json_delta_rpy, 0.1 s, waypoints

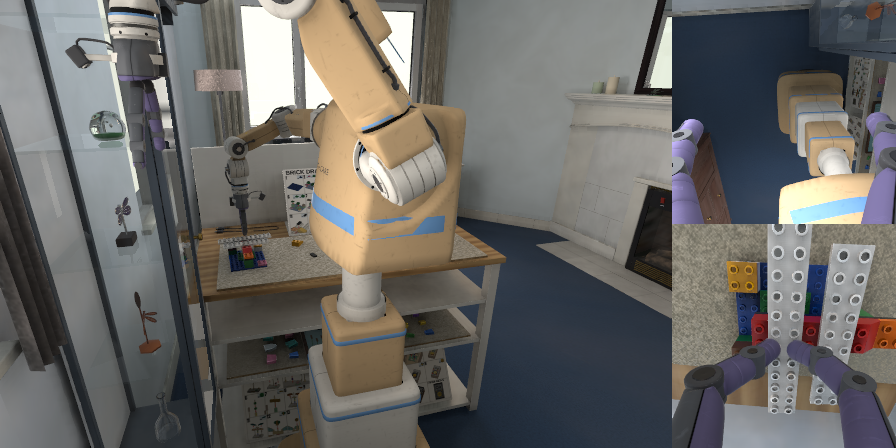R 286 -547 123, 0 0 -100, -8 100 0, 4, tips 0 -10 146, 0 10 147. L 397 183 546, 4 0 -100, 0 -100 0, 126, tips 0 75 146, 0 -74 147. Base. Camera 262 804 641, -22 -91 -35, -97 24 -1

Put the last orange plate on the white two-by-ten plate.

{"right": {"position": {"x": -0.1, "y": -0.4, "z": 1.7}, "rotation": {"roll": 0.3, "pitch": -0.4, "yaw": 0.0}, "thumb": {"thumb_x": 0.0, "thumb_y": 0.2, "thumb_z": 0.0}, "index": {"index_x": 0.0, "index_y": 0.1, "index_z": -0.6}}, "left": {"position": {"x": -0.4, "y": 0.2, "z": -0.4}}, "base": {"forward": -0.4, "left": 0.0, "turn_left": 0.0}}
